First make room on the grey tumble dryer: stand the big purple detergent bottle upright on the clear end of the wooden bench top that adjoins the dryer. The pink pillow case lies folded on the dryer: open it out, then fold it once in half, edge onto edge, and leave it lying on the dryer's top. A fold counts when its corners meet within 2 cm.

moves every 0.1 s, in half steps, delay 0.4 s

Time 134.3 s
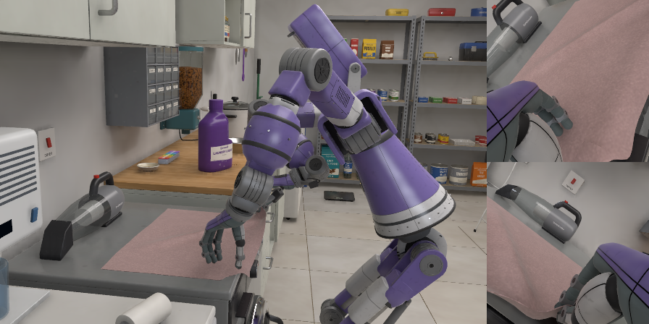C513 R514620621458591502409458504000t514541624i521548625m503547625r487547622e514553669 L491622520505600495572493431055t515488624i521418625m504418625r487418622e533509528

L503504503
L504510506
L503510503
L504506499
L509502493
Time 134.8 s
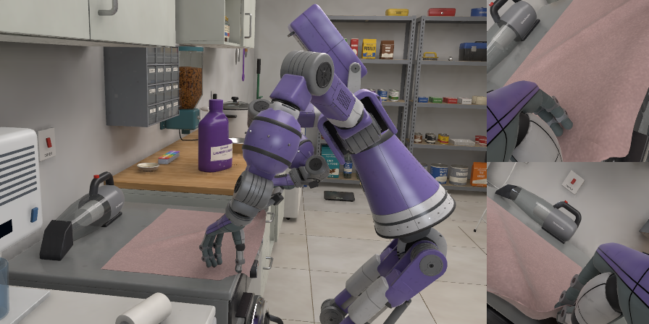C513 R514620621458591502410458504000t514541624i521548625m503547625r487547622e514553669 L491623520505600495572493431055t515488624i521418625m504418625r487418622e534511526

L513500488
L513500486
L513500488
L510500491
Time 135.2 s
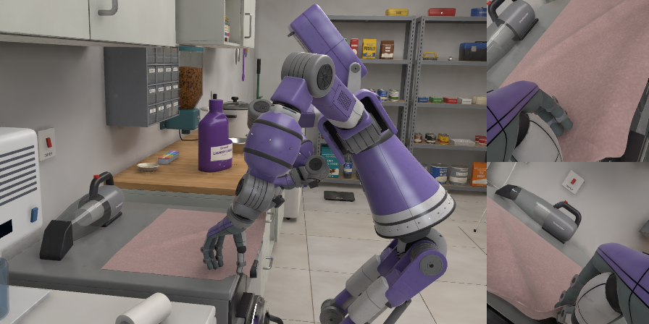C513 R514620621458591502410458504000t514541624i521548625m503547625r487547622e514553669 L492625520505600495572493431055t515488624i521418625m504418625r487418622e534512525

hold
L500500500
hold
hold
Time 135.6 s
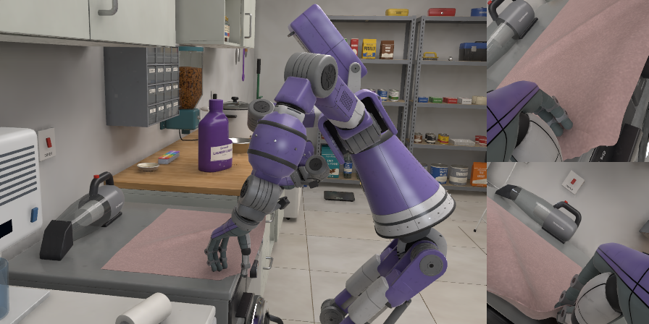C513 R514620621458591502410458504000t514541624i521548625m503547625r487547622e514553669 L495625517505600495572493431055t515488624i521418625m504418625r487418622e536512523

L496500499510506497500
L494502498517510493500
hold
L498502499504502499500
hold
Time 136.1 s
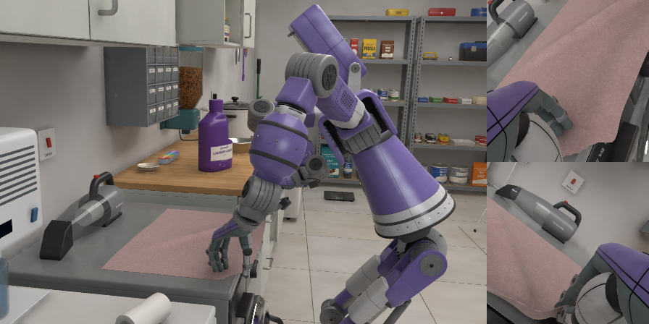C513 R514620621458591502410458504000t514541624i521548625m503547625r487547622e514553669 L496625517505600495572493431055t515488624i521418625m504418625r487418622e536512523

hold
hold
hold
hold
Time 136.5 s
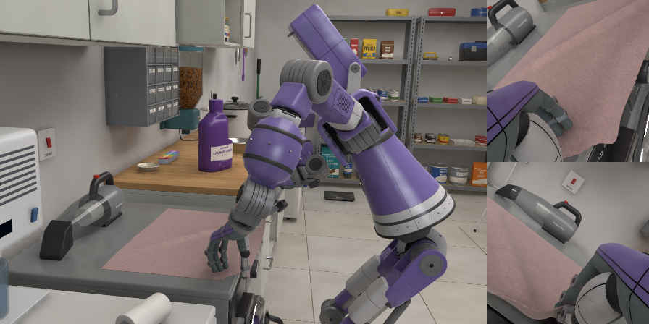C513 R514620621458591502410458504000t514541624i521548625m503547625r487547622e514553669 L495625517508600503568497427055t515488624i521418625m504419625r487418622e534516523

L500502500
hold
hold
Lm499499500
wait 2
L500502500
hold
Lm500499501
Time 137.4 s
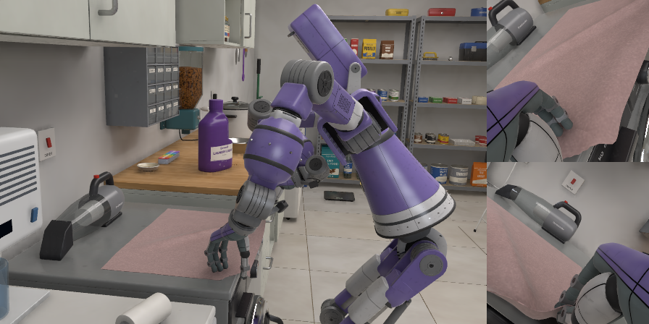C513 R514620621458591502410458504000t514541624i521548625m503547625r487547622e514553669 L495625517508600503568497427055t515488624i521418625m504419625r487418622e534516523

hold
Lm500498501
Li500507500
Li500511501
Li500510501
Li500511500
Li500510499
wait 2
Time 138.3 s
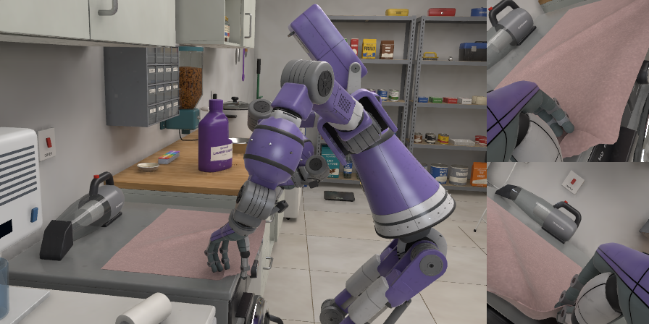C513 R514620621458591502410458504000t514541624i521548625m503547625r487547622e514553669 L495625517507600503568497427051t515488624i521426626m504419625r487418622e534516523

hold
hold
hold
hold
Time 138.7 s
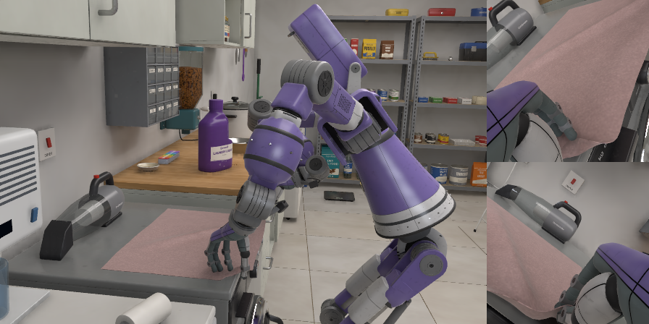C513 R514620621458591502410458504000t514541624i521548625m503547625r487547622e514553669 L495625517507600503568497427046t515488624i521436625m504419625r487418622e534516523

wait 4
Li500504500
Li499517494
Li499517494
Li499515493
Li500509494
Li500506495
hold
hold
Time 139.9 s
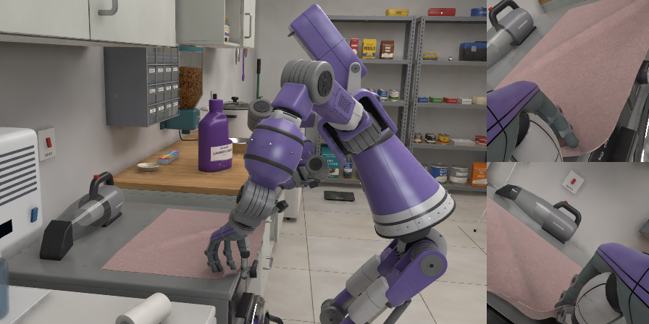C513 R514620621458591502410458504000t514541624i521548625m503547625r487547622e514553669 L495625517507600503568497427039t515488624i521450621m504419625r487418622e534516523

hold
hold
hold
hold
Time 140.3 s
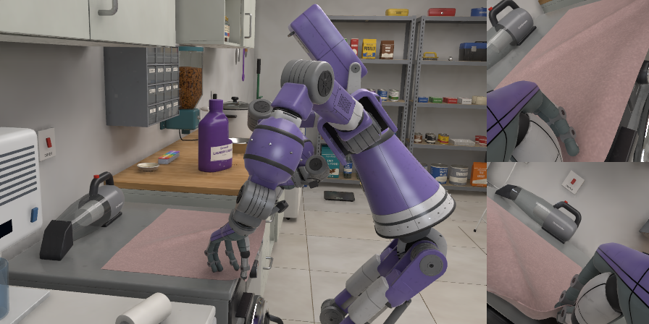C513 R514620621458591502410458504000t514541624i521548625m503547625r487547622e514553669 L495625517507600503568497427034t515488624i520460615m504419625r487418622e534516523

hold
L503498499504500506500t500495500i500494503m500505500r500505500
L503494499512500515500t499500500i501460511m501500500r501500500
L503494497516500522500t500501500m500499500r500499500
L506494496517500525500i500470505
L505498498521500526500t500501500
L505504498521498526500
L506508496519498524500
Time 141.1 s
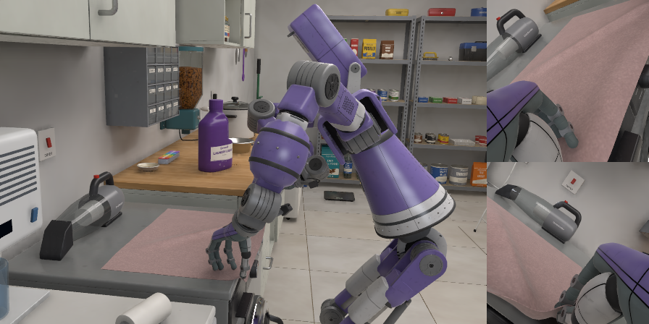C513 R514620621458591502410458504000t514541624i521548625m503547625r487547622e514553669 L495624517500600509568506427043t515486624i522437624m504420625r488419622e537517520

L505508498517498523500
L503510499515500518500
L503510499514500513500
L501506496508500507500
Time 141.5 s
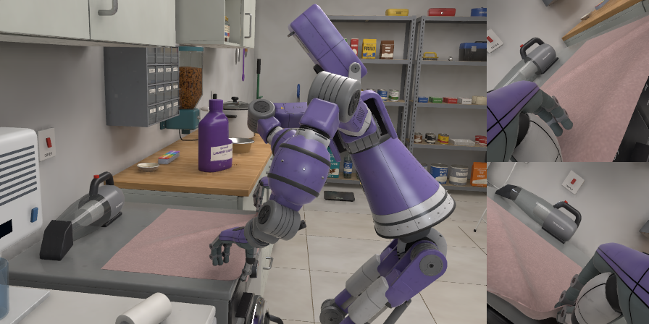C513 R514620621458591502410458504000t514541624i521548625m503547625r487547622e514553669 L495624517481595523565530430055t515488624i521418625m504418626r487418622e547523511

hold
hold
hold
hold
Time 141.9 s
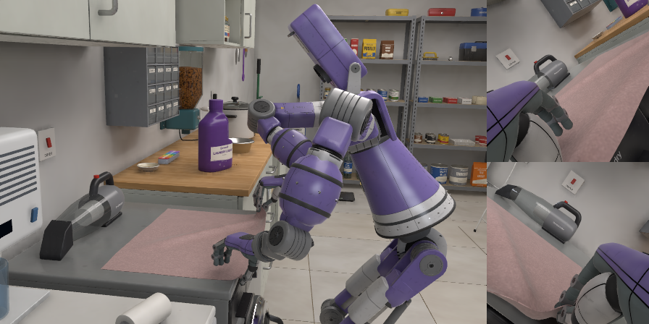C513 R514620621458591502410458504000t514541624i521548625m503547625r487547622e514553669 L495626517470590533561544434055t515488624i521418625m504418626r487418622e552532506

L515506505504488506500t500504500i500495500m500496500r500495500
L528510512509476511500t500506500i500494500m500494500r500493500
L523512519509468511500t500506500
L512510525507468509500
L507510530506468508500i500499500
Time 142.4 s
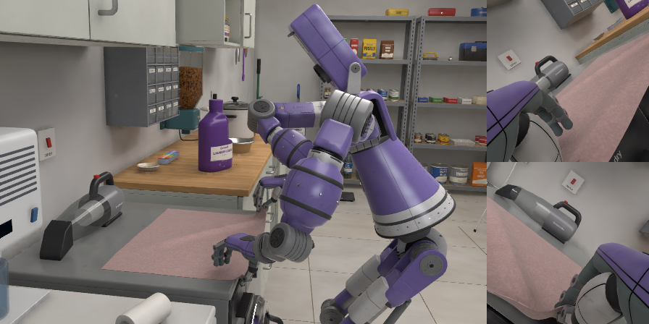C513 R514620621458591502410458504000t514541624i521548625m503547625r487547622e514553669 L495626517469589533561545435055t515488624i521418625m504418626r487418622e553533505

L506508532504468508500
L505506535502468505500
L503504541501468503500
L501504545502468501500
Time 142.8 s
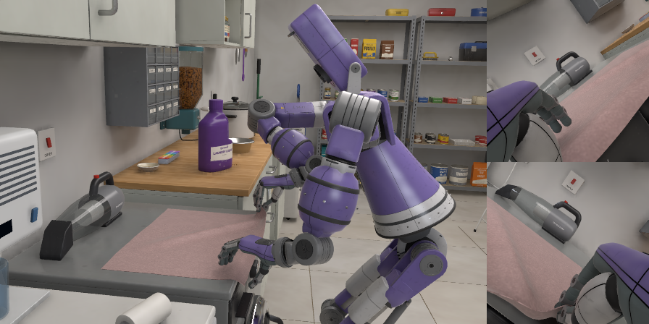C513 R514620621458591502410458504000t514541624i521548625m503547625r487547622e514553669 L499628521454584530570555454067t515494624i521413625m504412626r487411622e557533504

L502504543500468500500
L501502534500474500500
L502500526500482500500
L500500513500490500500
